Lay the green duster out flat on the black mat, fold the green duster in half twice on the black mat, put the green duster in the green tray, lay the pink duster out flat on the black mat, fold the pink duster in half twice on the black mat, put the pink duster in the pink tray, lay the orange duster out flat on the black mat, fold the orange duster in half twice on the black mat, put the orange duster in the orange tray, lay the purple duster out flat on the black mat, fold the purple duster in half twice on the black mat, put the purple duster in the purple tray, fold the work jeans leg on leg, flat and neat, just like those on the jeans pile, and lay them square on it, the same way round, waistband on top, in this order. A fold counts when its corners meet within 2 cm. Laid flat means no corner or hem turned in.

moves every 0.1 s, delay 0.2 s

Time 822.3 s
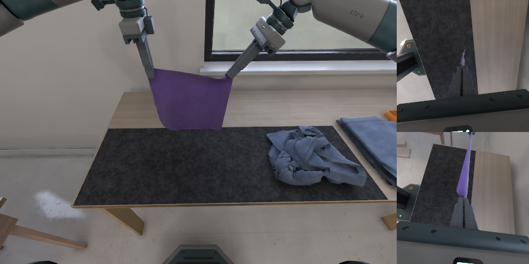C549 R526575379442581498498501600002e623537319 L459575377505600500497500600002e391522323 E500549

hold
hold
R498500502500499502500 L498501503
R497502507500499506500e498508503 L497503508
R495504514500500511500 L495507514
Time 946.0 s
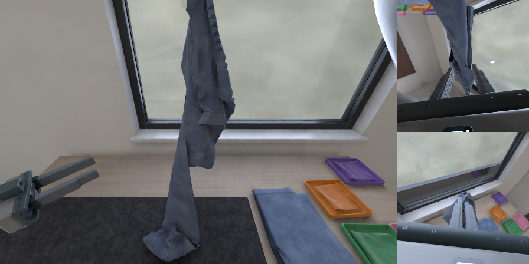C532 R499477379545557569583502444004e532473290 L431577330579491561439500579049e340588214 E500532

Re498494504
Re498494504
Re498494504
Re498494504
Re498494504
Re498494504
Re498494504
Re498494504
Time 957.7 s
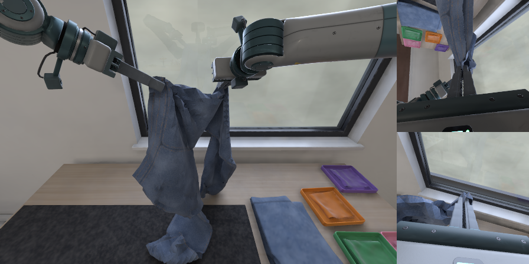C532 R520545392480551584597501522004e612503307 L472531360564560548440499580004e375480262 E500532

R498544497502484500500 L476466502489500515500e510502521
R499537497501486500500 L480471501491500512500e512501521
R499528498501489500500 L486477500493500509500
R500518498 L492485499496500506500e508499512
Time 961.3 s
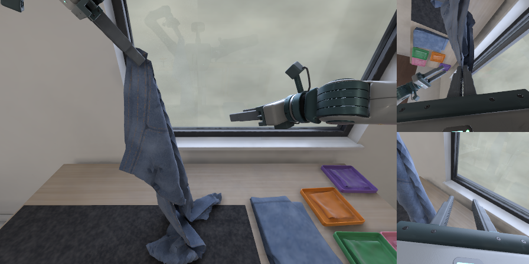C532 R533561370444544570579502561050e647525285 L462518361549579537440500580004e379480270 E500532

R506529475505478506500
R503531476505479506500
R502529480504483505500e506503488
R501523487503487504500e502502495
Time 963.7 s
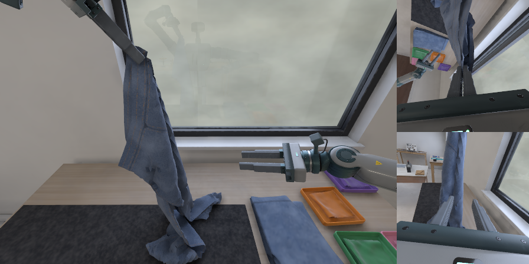C532 R535594356408525531532501595050e658566275 L462517361549579537440499580004e379480269 E500532

hold
hold
hold
hold
hold
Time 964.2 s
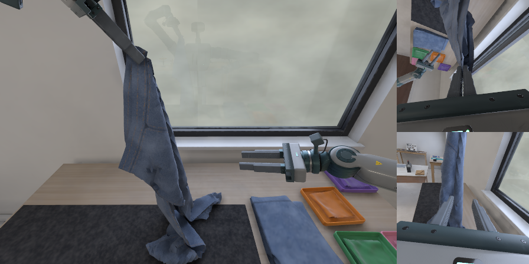C532 R535594356408525531532501595050e658566275 L462517361549579537440499580004e379480269 E500532

hold
hold
hold
hold
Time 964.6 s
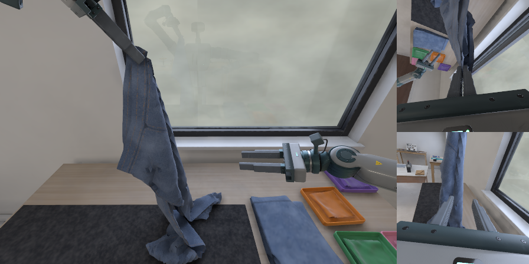C532 R535594356408525531532500595050e658566275 L462517361549579537440499580004e379480269 E500532

hold
hold
hold
hold
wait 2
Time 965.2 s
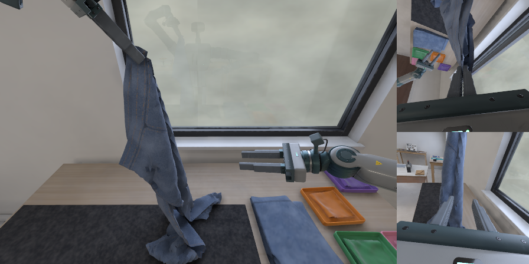C532 R535594356408525531532500595050e658566275 L462517361549579537440499580004e379480269 E500532

hold
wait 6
R499499499500499499500 L501497497500503501500e499503509
R499498500500498499500 L502496495500507504500e500507517
R499497502500497498500 L504495494499511507500e503509525
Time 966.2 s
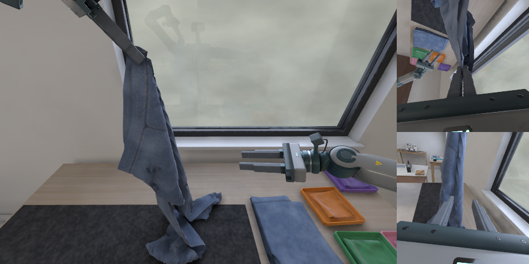C532 R535594356408525531532500595050e658566275 L462517361549579537441499580004e379480270 E500532

R499496503500496498500 L504495493498515509500e508511530
R499495504500495498500 L505495493498517510500e512511533
R499494505500495498500 L505493492497518510500
R498494505501495498500 L504493492497518511500e520506529
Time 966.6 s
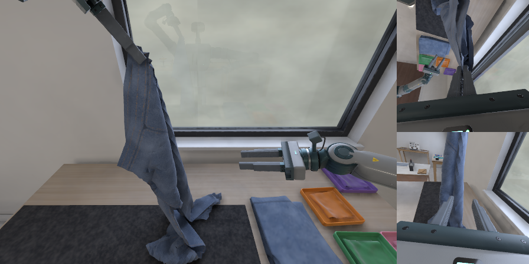C532 R535594357408527527528500596050e657566277 L464516360546584529452496588004e380484278 E500532

R498493505501495498500 L503494492497518511500
R497494504501494498500 L503495492498518511500
R498494505500494498500 L503496492498518511500
R497494505500494498500 L503495493498518511500
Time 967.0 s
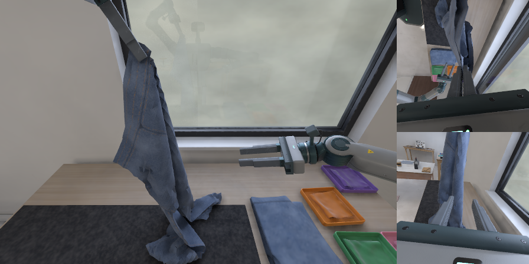C532 R535592359407529522523499597050e655565281 L465515358540590517471495596004e386484285 E500532

R497493505500495498500 L503495492497518511500e531494518
R497493505500495497500 L503495492497518511500
R497493504500495497500 L503495492497519511500
R497494504500495497500 L502495492497519511500
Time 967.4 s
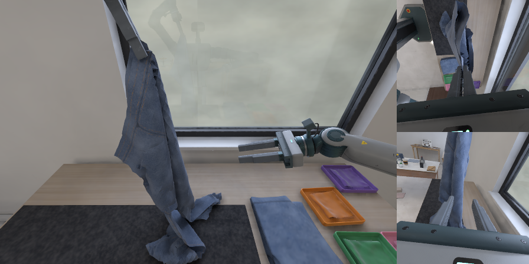C532 R534590361406531516517499599050e653565284 L466514356531595507491495599004e395483290 E500532

R497494504500495498500 L501495493498518511500
R498494504501494498500 L501496493499519509500e527497512
R498493504501494498500 L501496493500519507500
R498494504501494498500 L501496493501520505500e517497505
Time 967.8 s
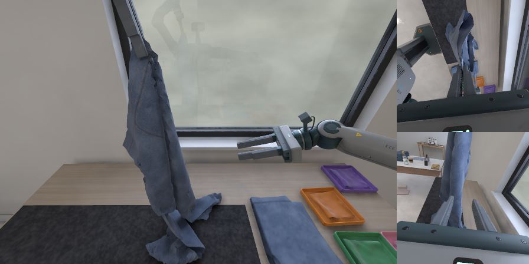C532 R533589363406534511511498599050e650564288 L467513355521598500511498599004e403482295 E500532

R497494504500495498500 L502496492501521503500
R497494504500495498500 L502496493502522502500e510500505
R497494504500495498500 L503497493502522501500
R497494504500495497500 L503497493502522501500
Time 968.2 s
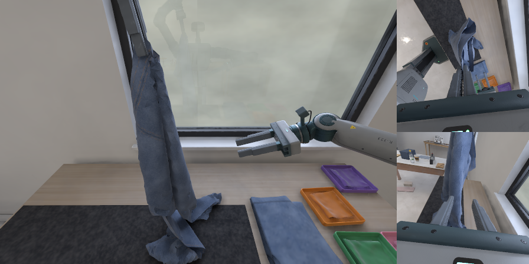C532 R533587365407536505504498600050e648563292 L468512353516599497533498594004e407481296 E500532

R497494504500494497500 L503497493502521500500
R498494504500495497500 L502496493502521500500e506503506
R498494505500495498500 L501496493502521500500
R498494504500495498500 L501497493502522501500
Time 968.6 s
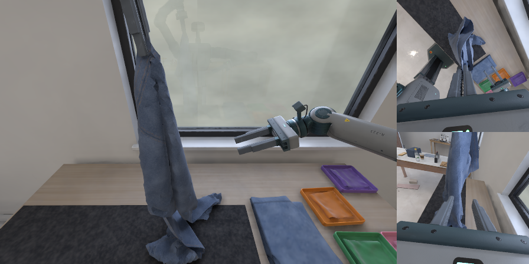C532 R532586366408538499498498600050e645562296 L470512352514599495554496584004e408482297 E500532

R498494504500494498500 L502497493502522501500
R498494504501494498500 L502497494502522501500
R498494505501494498500 L502497494502521501500e507503506
R498494505501495498500 L501497494502521500500
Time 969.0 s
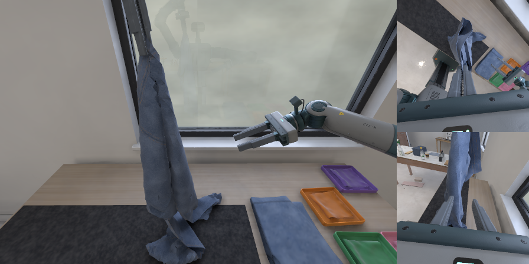C532 R532584368409540494492498600050e642561300 L471512350512599494573495568004e409483299 E500532

R497494504500495498500 L501497493502521500500
R497494504500495497500e486492515 L501497493502522501500
R497494504500495497500 L501498494502522501500e506503505
R497495504500495497500 L502497494502522501500
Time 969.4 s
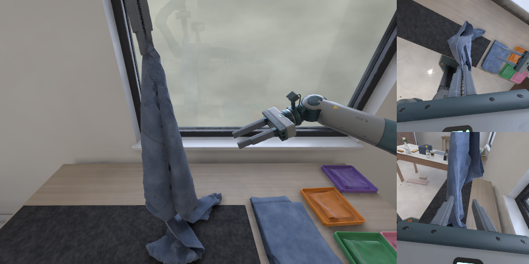C532 R532583370410542489486498599050e638560304 L472512349510599494586495550004e410483300 E500532

R498496504500494498500 L502497494502521500500
R498494504500494498500 L502496493502521500500
R498493505500495498500 L501497493502521501500e505499500
R497493504501495498500 L501497493502522501500e506495496
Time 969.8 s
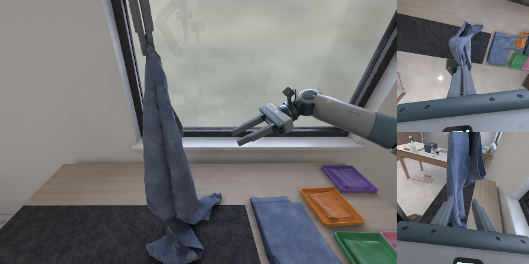C532 R531582372412544483480498598050e634558308 L473511348508600494596495528004e411484301 E500532

R497493504501495498500 L502497493503522501500
R497494503501494497500 L502497493503522501500
R497494504500494497500 L502497494502521500500e505501502
R497494505500495497500 L501497495502521500500e505499500
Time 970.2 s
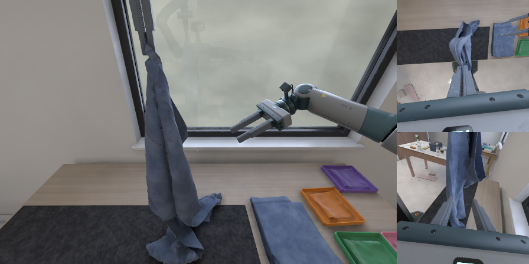C532 R531580374414546478475498597050e630556312 L474511346505600495600495505004e412482300 E500532

R497493505500495498500 L500497495502521500500e505496496
R498493504500495498500e481492514 L500497494502522501500
R498493503500494498500 L500496493502522501500e503499500
R498493504500495498500 L500497492502522501500
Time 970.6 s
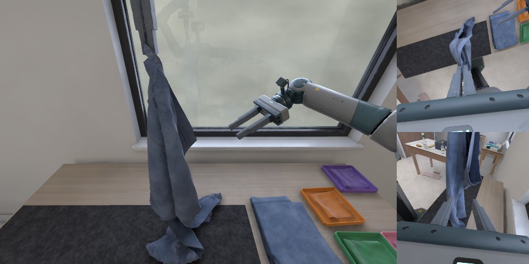C532 R530578376417548473469499595050e625554316 L475511345503600496598496482003e413481298 E500532

R498493504501495498500 L500497492502521501500
R498495505500495497500 L500498493502521501500
R498495505500494497500 L500498494502521500500e501504504
R498494505500494498500 L500498494502522500500
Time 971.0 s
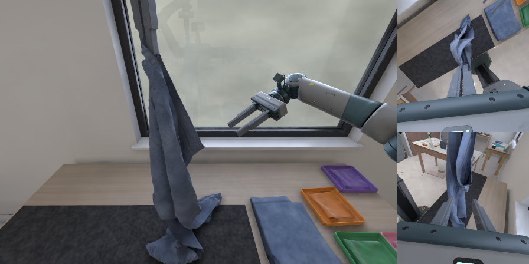C532 R530577377419550469463500593050e619551320 L475511343501600498591498459003e412482299 E500532

R498494505501495498500 L500498494502521500500
R499495504501496498500 L500497494502518501500
R499496503 L500497495501513501500
R499497501500498499500 L500497496501508500500
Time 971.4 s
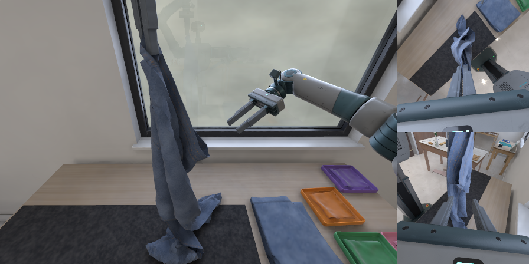C532 R530575380423552464458500591050e613549323 L476511342500600500580499440003e412482299 E500532

hold
hold
R499499498 L499498498500501500500
hold
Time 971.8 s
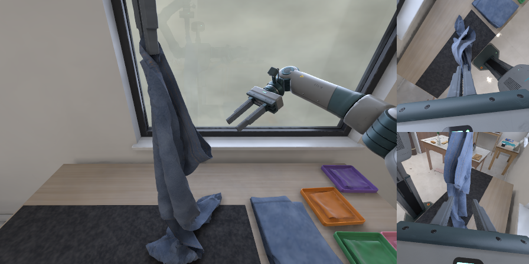C532 R529575380424553463456501590050e611549324 L476510341500600500576500435003e412483300 E500532

hold
hold
hold
R499499498 L498498498
L497498497
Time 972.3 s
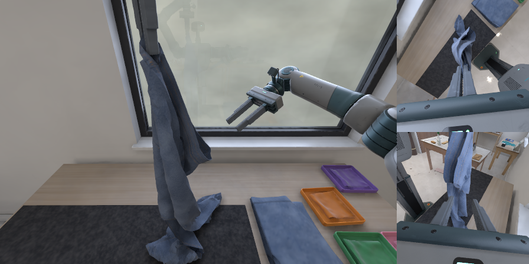C532 R529575380424553463456501590050e611549324 L476510341500600500575500434003e412483300 E500532

R498499498
hold
hold
hold
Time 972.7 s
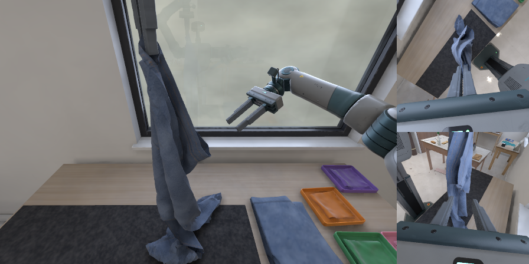C532 R529575380424553463456501590050e611549324 L475511341500600500576500434003e411483300 E500532

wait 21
R497499494505499501534
R493499490509498502500
R489500484515497503500
R486501480519497504500
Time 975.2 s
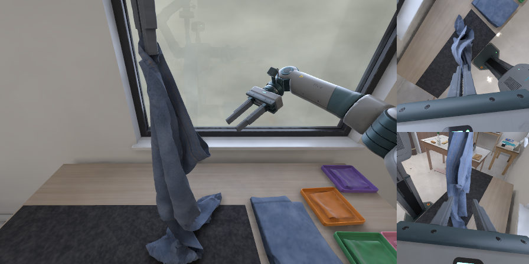C532 R529575380424553463456499590077e613549323 L475511341500600500576500434003e411483300 E500532

R486501478522496505500
R486501478523496506500
R486501478524496506500
R485501477524496506500
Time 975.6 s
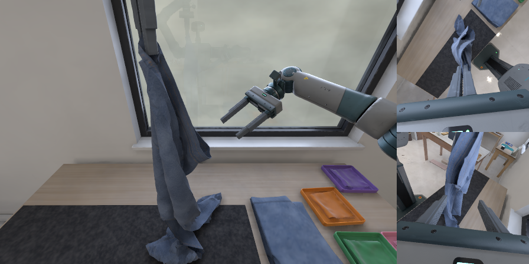C532 R525575374422556472453479586084e621550318 L475511341500600500576500434003e411483300 E500532

R484500477524496506500
R483500477523495506500
R482499477523495506500e517508486
R483500477522496506500 Le501499500
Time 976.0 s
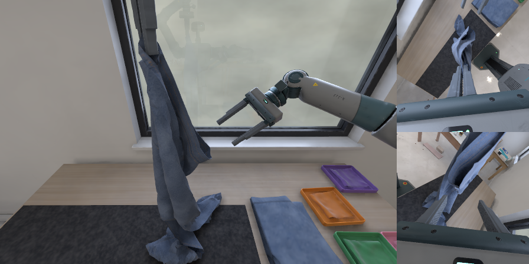C532 R520576368420557483452454575084e629553312 L475511341500600500576500434003e411483300 E500532

R486499480519497505500 L498498498
R490500483515497504500
R494498489
hold
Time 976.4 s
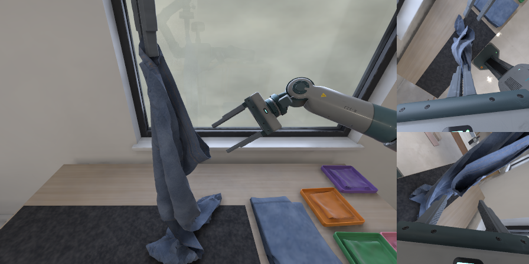C532 R516576362417555493452436560084e634556308 L475511341500600500576500434003e411483300 E500532

hold
hold
hold
hold
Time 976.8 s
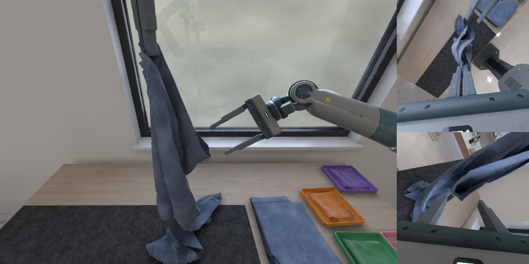C532 R515576360416554495453432556084e635557307 L475511341500600500576500434003e411483300 E500532

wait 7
R498499498
R494504496e497499502
R488509494 Le502502502
R480515493e492504508
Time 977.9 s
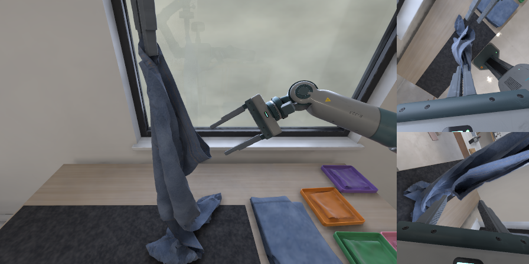C532 R515576360416554494453432556084e635556307 L475511341500600500576500434003e411483300 E500532

R474518493
R469523494
R467521496
R471517497
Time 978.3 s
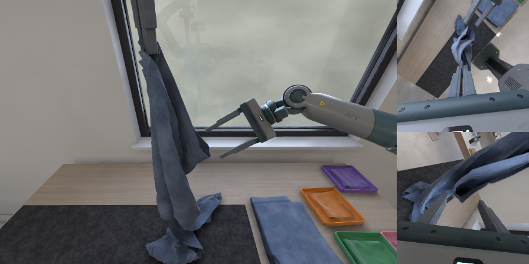C532 R509581358416554494453432556084e632557310 L475510341500600500576500434003e411483300 E500532

R477511498
R486506498
R492502498
hold
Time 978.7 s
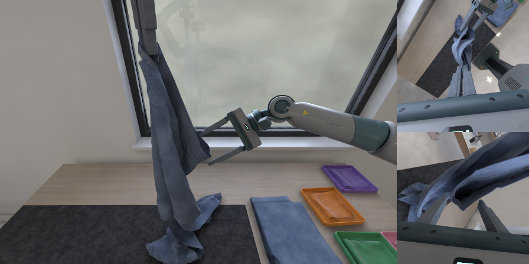C532 R500586358416554494453432556084e628559314 L475511341500600500576500434003e412483300 E500532

hold
hold
R499499499500500500460
R499499499500500500460
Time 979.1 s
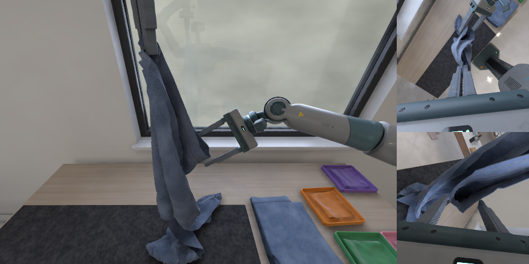C532 R499587358416554494453432556084e627559314 L475510341500600500576500434003e411483300 E500532

R499499498500500500460
R500499498500500500490
R500499498501500500490
R500499498501500500490
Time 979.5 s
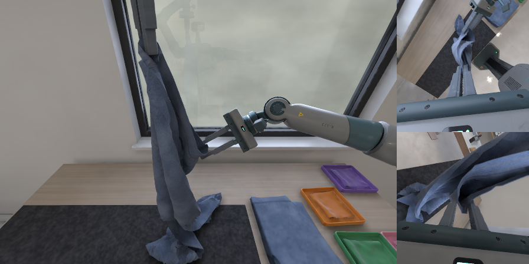C532 R499587358416554494453432556031e627559314 L475511341500600500576500434003e411483300 E500532

R499499498500500500490
R499499498500500500490
R499499499500500500491
R499499499500500500493
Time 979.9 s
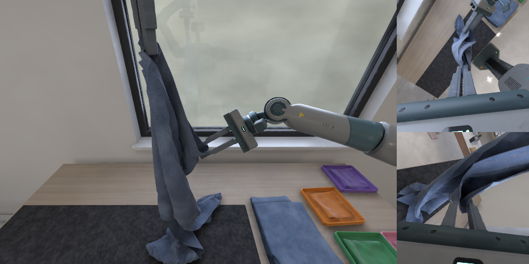C532 R499587358416554495453432556012e628559314 L475511341500600500576500434003e411483300 E500532

R499499499500500500495
hold
hold
hold
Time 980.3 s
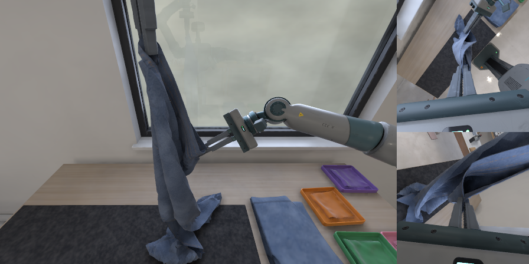C532 R499587358416554494453432556005e628560314 L475511341500600500575500434003e411483300 E500532

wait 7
R505492503501501498500 L499499496504501500500
R510484508502502497500 L499500495507502500500
R516474514504503496500 L498501492512503500500
R519467518504503495500e500474499 L498502491515504500500
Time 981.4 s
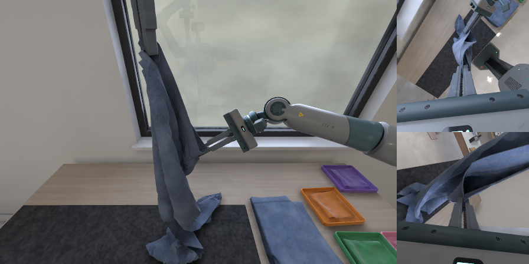C532 R500586358416554495453432556005e628558314 L475511341500600502575501434003e410482299 E500532

R522462521505503494500 L498503490517504500500
R523459521505504493500 L499503490517504500500e480496485
R522459521505504493500 L499503491517504501500
R521458521505504493500 L500503491517505501500
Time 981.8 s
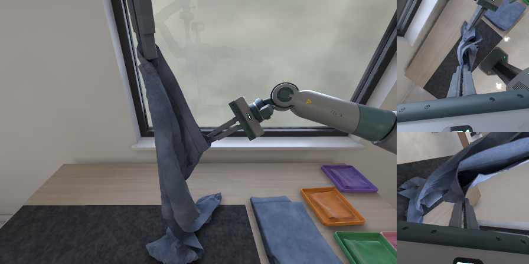C532 R506576365419559500451432554005e629550313 L475512339500598517573512432003e403481295 E500532

R520457521505504493500 L500502491518505501500
R518455521505504493500 L500503490518505500500
R517453522505504493500 L498502489518504500500e482498485
R515452522506504493500 L498501489518504500500
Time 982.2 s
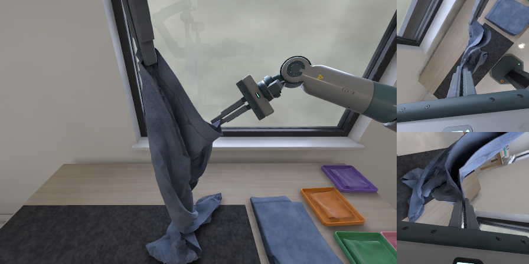C532 R513564372424564507448433553005e627541313 L475514337500593536569526433003e398480290 E500532

R515452521506505494500 L498501488518504501500
R514453520506505494500e485467501 L498502488518505501500
R514452518505505494500 L499502488518505501500
R513451517505504493500 L499502489518505501500
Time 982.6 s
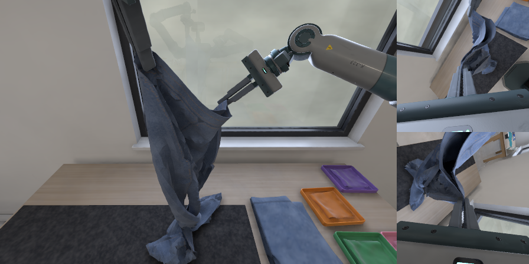C532 R518549379429569514445434551005e624531313 L475515334501585553566539436003e392480284 E500532

R512450516506504493500 L499502488518504501500e488498486
R510449515506504493500 L499501488518504500500
R509448514506504493500 L499500487518504500500
R508449514505504494500 L499500487517504501500
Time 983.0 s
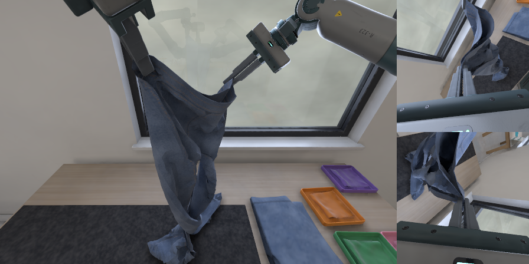C532 R522535385435573521443435550005e618520313 L475516331503573569563552442003e388479280 E500532

R506457512505504495500 L498499489515503501500
R504467509504503496500 L499500492511503501500
R502480505
L500499497503501500500
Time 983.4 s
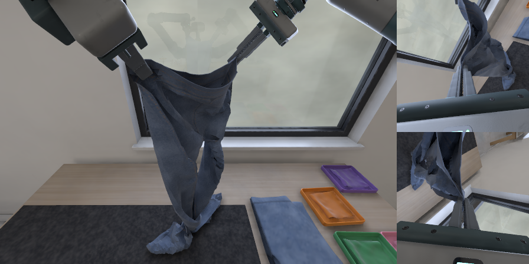C532 R525520390441576527441436549005e611511313 L475517328506559580560562450003e386479277 E500532

hold
hold
hold
hold
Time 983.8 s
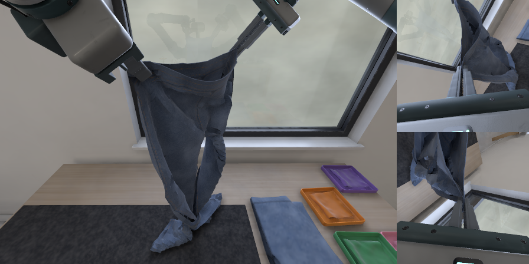C532 R525517391442576529440436548005e609510313 L475517327507556582559564451003e386479276 E500532

hold
hold
L499499498
hold
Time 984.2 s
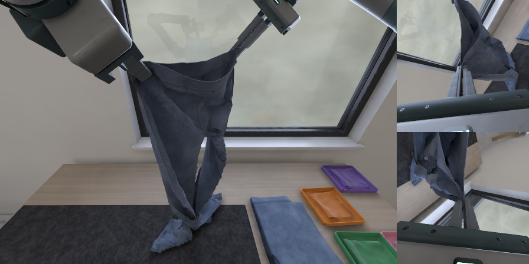C532 R525517391442576529440436548005e609510313 L475517327507556582559564451003e385479276 E500532

hold
hold
hold
hold
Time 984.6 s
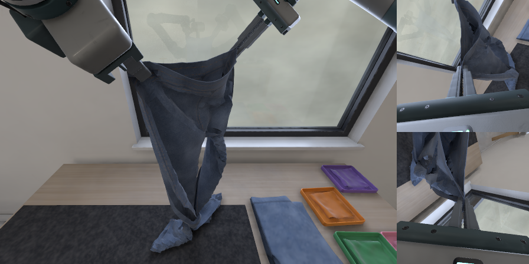C532 R525517391442576529440436548005e609510313 L475517327507556582559564451003e385479276 E500532

hold
hold
hold
R501487498501500501500 L501488496502499501500
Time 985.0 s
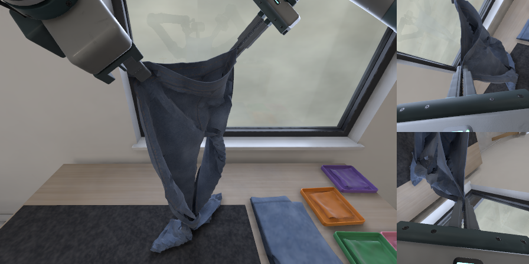C532 R525517391442576529440436548005e609510313 L475517327507556582559564451003e385479276 E500532

R502476498502499502500 L503477495502498502500
R502461499503498504500e487485498 L505462494503498504500e514484489
R503451500503498504500 L505451494504497505500
R503446500504497505500 L506444494505497505500
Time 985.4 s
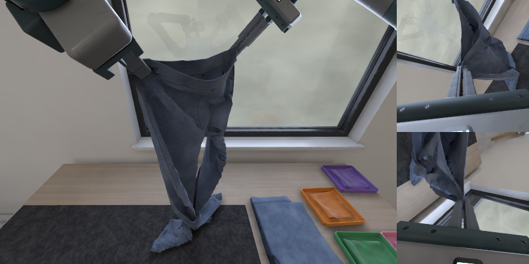C532 R525513391441575529440435547005e608508312 L475513327505556583559565453003e388477274 E500532

R502443500504497505500 L505442493505497505500
R501444499504497505500 L507441494505497505500e524480484
R500443499504497505500 L508441494505497505500
R500442497504497505500 L510441493505496505500
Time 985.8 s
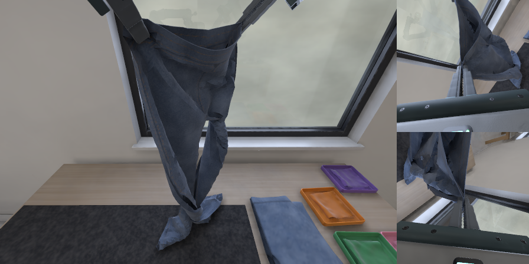C532 R526497392436571529442431543005e600500312 L477497326500553585557570457003e393471270 E500532

R501442496504498505500 L509443492505497505500
R501451496504498505500 L507452492505497505500
R500463497 L504464493e517489489
R499478498 L501478495
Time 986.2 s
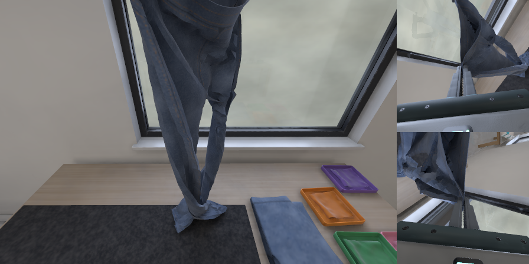C532 R526479392431567530445426539005e587492310 L480479324494550587555574461003e402465265 E500532

hold
R498495498501500500500
hold
R500498497
